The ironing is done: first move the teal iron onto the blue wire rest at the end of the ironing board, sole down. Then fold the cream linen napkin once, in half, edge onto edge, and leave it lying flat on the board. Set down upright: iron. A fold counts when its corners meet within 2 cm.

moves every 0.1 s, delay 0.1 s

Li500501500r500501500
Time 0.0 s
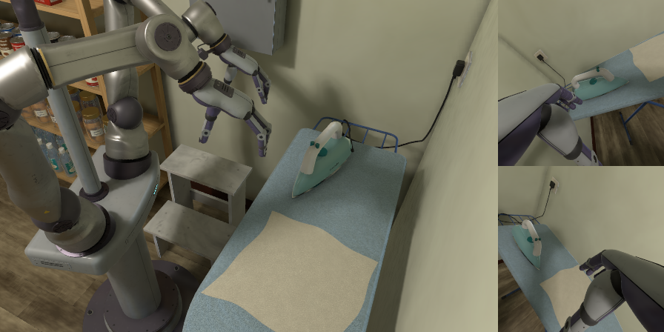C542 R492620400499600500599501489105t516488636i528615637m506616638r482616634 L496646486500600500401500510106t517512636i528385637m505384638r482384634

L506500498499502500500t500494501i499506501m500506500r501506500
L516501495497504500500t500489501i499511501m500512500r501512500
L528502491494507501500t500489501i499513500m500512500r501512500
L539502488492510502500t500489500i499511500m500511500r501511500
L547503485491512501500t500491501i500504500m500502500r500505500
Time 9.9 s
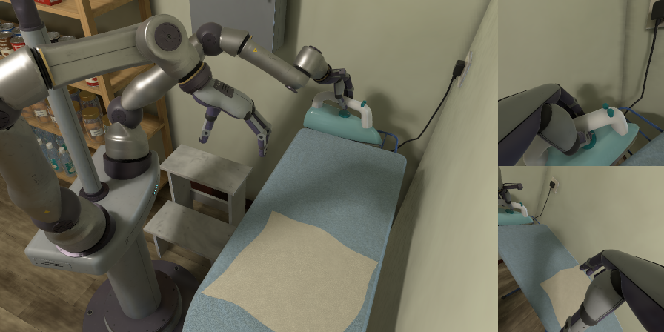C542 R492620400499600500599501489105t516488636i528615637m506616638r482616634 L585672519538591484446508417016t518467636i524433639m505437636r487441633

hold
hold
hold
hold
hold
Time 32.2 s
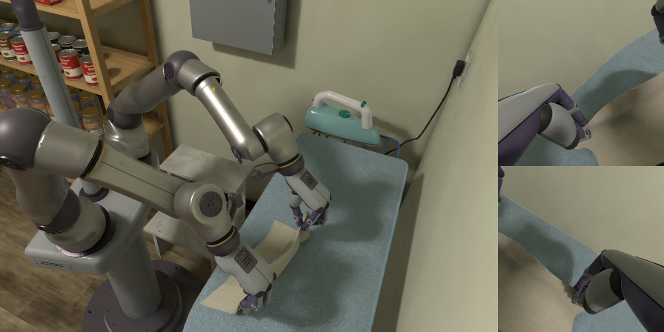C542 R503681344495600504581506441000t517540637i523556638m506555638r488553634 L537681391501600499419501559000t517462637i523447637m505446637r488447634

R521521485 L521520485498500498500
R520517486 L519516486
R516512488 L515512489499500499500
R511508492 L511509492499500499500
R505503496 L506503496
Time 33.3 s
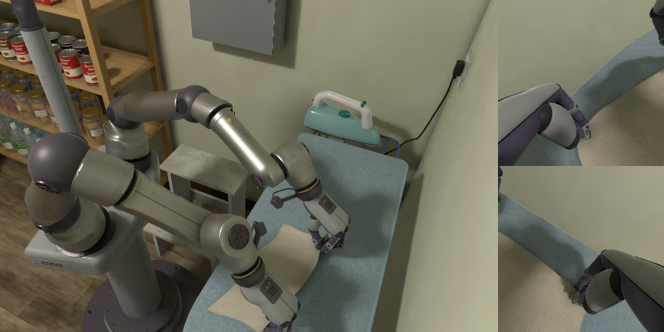C542 R514691336496600503581505441000t517540637i523556638m506555638r488553634 L547691383504600496419505559000t518462637i523446638m505446637r488447634

Rt499480500i503527500m500527501r497528501 Lt499519500i502473501m500471501r498474500
Rt499475501i503527500m500522500r498520500 Lt499525501i503473500m500474500
Rt499480501i502518498m500516500r499511499 Lt499519500i502481498r499489499
Rt500492500r499508499 Lt500508500i501492499r499491499
hold
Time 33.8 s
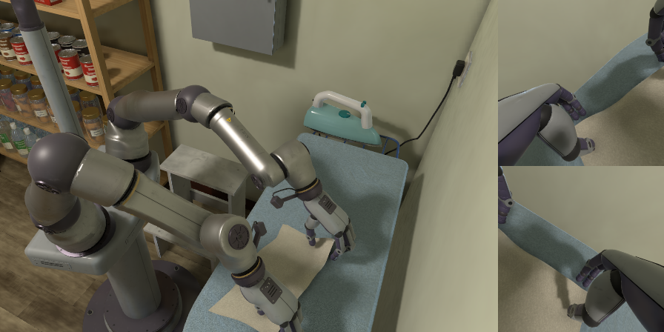C542 R514691336496600503581505441048t516518637i525584638m505583638r486580634 L547691383504600496419505559049t517481637i525417638m506416638r486420634

hold
hold
R500500500499500500500 L500500500500499499500
R500503499497500497500 L501502501499499497500
R499506500496500494500 L500504501497500496500
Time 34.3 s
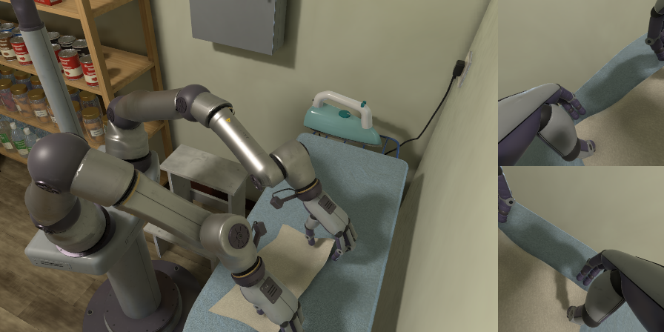C542 R514691336496600502581504441051t516518637i526585638m505585638r485586634 L548691383505600496419506558051t517483637i526415638m505415638r485414634

R498506501495500493500 L501505501497500496500
R499504502495500493500 L500503500497500496500
R502502501 L500502498
R504502498 L502501497499500499500
R506502496 L504501497
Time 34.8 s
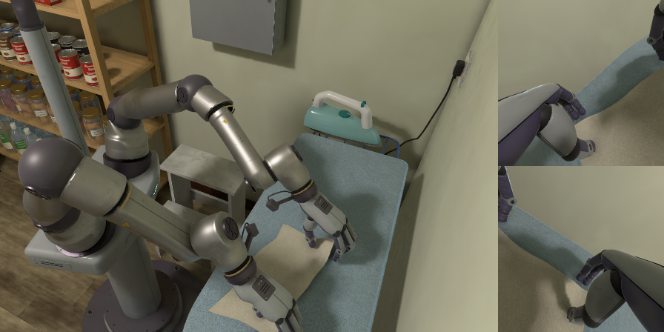C542 R514693336506600495580492441053t515516637i526585638m505585638r485586634 L548692383511599492420514558051t517483637i526415638m506415638r485414634

R507501496500500499500t502504500 L505500497t500499500
R505495497 L503495498
R502488499t502505500 L501487499
R499477500t500502500 L500476501
R495469501500500501500t499500500 L497469504500500501500
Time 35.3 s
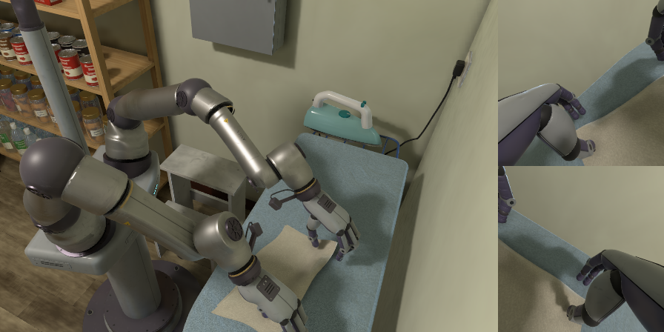C542 R516689335507600495580492441049t517519637i526585638m505585638r485586634 L549688382511599492420514558051t517482637i526415638m506415638r485414634

R484465503501500502500t499499500 L491466514502500503500
R473465505502500503500 L487466524503501505500
R467467506503500504500 L484468529504501506500
R467471507503500505500 L484471529504500506500
R469474507503500504500 L484473527504500505500
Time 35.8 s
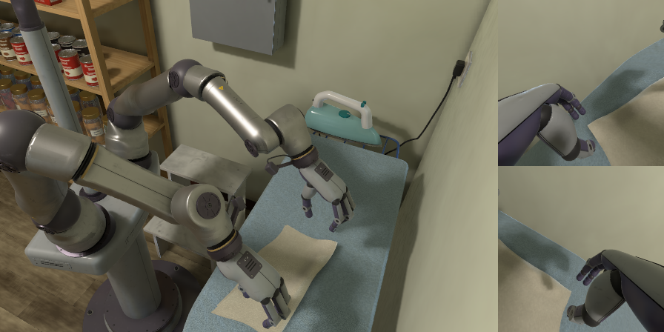C542 R504671337502600499581498441050t516519637i526585638m505585638r485586634 L543671393504600496419505559051t517482637i526415638m506415638r485414634

R474478506502500504500 L487478523504500505500
R478481504502500504500 L489481519503500504500
R482484503502500503500 L492485516503500503500
R486488503501500502500 L493489512502500503500
R491492502 L495491508501500502500
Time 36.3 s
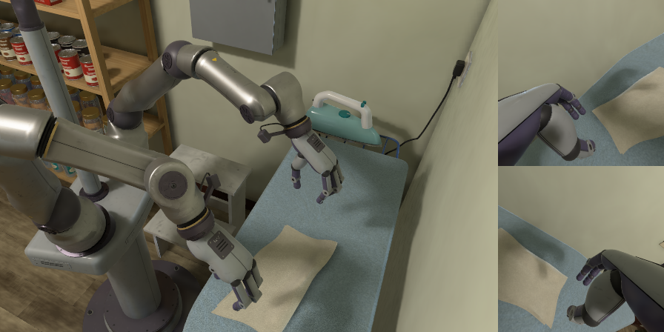C542 R491660340497600503581504441050t516519637i526585638m505585638r485586634 L537660404497600502419497559051t517482637i526415638m505415638r485414634

R495496501500500501500 L498495505501500501500
hold
hold
hold
R498509503501500504500
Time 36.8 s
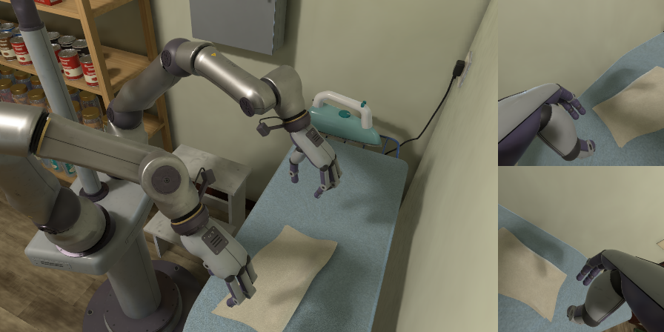C542 R489658341496600503581505441050t516519637i526585638m505585638r485586634 L536658406496600503419495559051t517482637i526415638m505415638r485414634

R496520507502499507500
R494532512503499511500
R491539515504499513500
R491543517505499514500
R491541515504499513500
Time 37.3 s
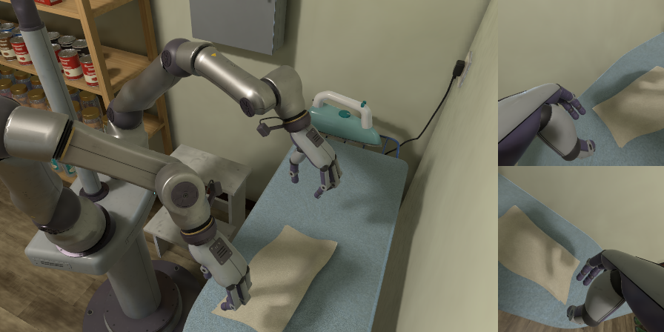C542 R485673347478597508579523443050t516519637i526585638m505585638r485586634 L536658406496600503419495559051t517482637i526415638m505415638r485414634

R494537511503499510500
R496531506502500506500
R499522502
R500514501
R500507501
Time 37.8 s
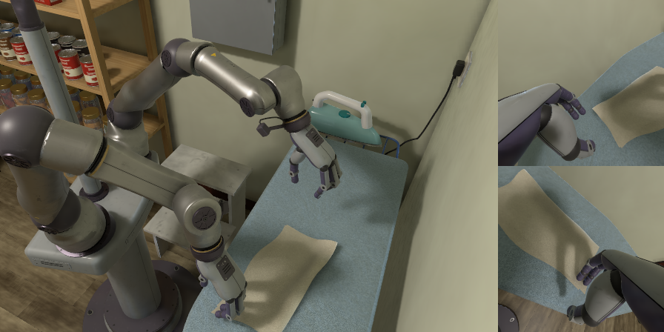C542 R482690351466593512576535445050t516519637i526585638m505585638r485586634 L536658406496600503419495559051t517482637i526415638m506415638r485414634

hold
R499502500i500501501
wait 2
R499501500
hold
Ri500502500
R500500501
R500500503
